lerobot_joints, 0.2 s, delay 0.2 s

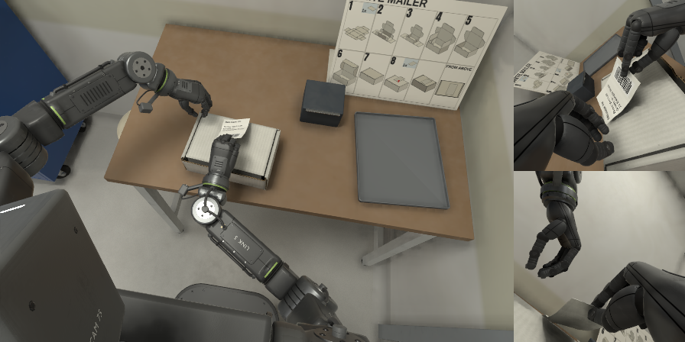R joints 14 6 -58 92 -80 -62 88, 528 22 939, 86 -7 -50, 50 -4 87, 0, tips 12 35 104, 15 42 105, 6 38 52, -9 36 47, -18 35 43. L joints 68 34 -77 69 107 -55 -55, 594 110 936, 2 -9 -100, -24 97 -9, 9, tips 13 -29 105, 18 -50 105, 4 -50 106, -10 -51 102, -23 -52 92. Torso joints 783. Base. Camera 126 -112 1652, 41 6 -91, 16 -99 1
{"right_j1.pos": 14.4, "right_j2.pos": 6.1, "right_j3.pos": -57.6, "right_j4.pos": 92.2, "right_j5.pos": -80.3, "right_j6.pos": -62.3, "right_j7.pos": 88.4, "right_grip.pos": 0, "right_thumb_x.pos": 12.2, "right_thumb_y.pos": 34.6, "right_thumb_z.pos": 103.7, "right_index_x.pos": 14.9, "right_index_y.pos": 41.6, "right_index_z.pos": 105.0, "right_middle_x.pos": 5.5, "right_middle_y.pos": 38.1, "right_middle_z.pos": 52.3, "right_ring_x.pos": -8.7, "right_ring_y.pos": 36.2, "right_ring_z.pos": 47.2, "right_little_x.pos": -18.2, "right_little_y.pos": 34.8, "right_little_z.pos": 42.8, "left_j1.pos": 67.6, "left_j2.pos": 34.3, "left_j3.pos": -77.1, "left_j4.pos": 69.3, "left_j5.pos": 106.6, "left_j6.pos": -54.6, "left_j7.pos": -55.1, "left_grip.pos": 11, "left_thumb_x.pos": 13.0, "left_thumb_y.pos": -28.5, "left_thumb_z.pos": 104.5, "left_index_x.pos": 17.9, "left_index_y.pos": -50.3, "left_index_z.pos": 104.9, "left_middle_x.pos": 3.5, "left_middle_y.pos": -49.9, "left_middle_z.pos": 105.6, "left_ring_x.pos": -10.3, "left_ring_y.pos": -50.8, "left_ring_z.pos": 102.1, "left_little_x.pos": -22.9, "left_little_y.pos": -52.4, "left_little_z.pos": 91.8, "t1.pos": 782.9, "forward.pos": 0.0, "left.pos": 0.0, "turn_left.pos": 0.0}

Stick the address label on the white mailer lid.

{"right_j1.pos": 12.4, "right_j2.pos": 6.5, "right_j3.pos": -59.5, "right_j4.pos": 89.2, "right_j5.pos": -84.0, "right_j6.pos": -63.7, "right_j7.pos": 93.5, "right_grip.pos": 0, "right_thumb_x.pos": 18.2, "right_thumb_y.pos": 49.6, "right_thumb_z.pos": 96.7, "right_index_x.pos": 17.2, "right_index_y.pos": 24.8, "right_index_z.pos": 96.9, "right_middle_x.pos": 5.5, "right_middle_y.pos": 38.1, "right_middle_z.pos": 52.2, "right_ring_x.pos": -9.0, "right_ring_y.pos": 35.6, "right_ring_z.pos": 46.8, "right_little_x.pos": -17.7, "right_little_y.pos": 34.0, "right_little_z.pos": 43.3, "left_j1.pos": 67.6, "left_j2.pos": 25.1, "left_j3.pos": -78.4, "left_j4.pos": 63.5, "left_j5.pos": 104.9, "left_j6.pos": -53.9, "left_j7.pos": -55.5, "left_grip.pos": 11, "left_thumb_x.pos": 13.0, "left_thumb_y.pos": -29.4, "left_thumb_z.pos": 104.0, "left_index_x.pos": 17.9, "left_index_y.pos": -50.4, "left_index_z.pos": 104.9, "left_middle_x.pos": 3.5, "left_middle_y.pos": -49.8, "left_middle_z.pos": 105.1, "left_ring_x.pos": -10.3, "left_ring_y.pos": -50.7, "left_ring_z.pos": 102.1, "left_little_x.pos": -22.9, "left_little_y.pos": -52.9, "left_little_z.pos": 91.9, "t1.pos": 782.0, "forward.pos": 0.0, "left.pos": 0.0, "turn_left.pos": 0.0}
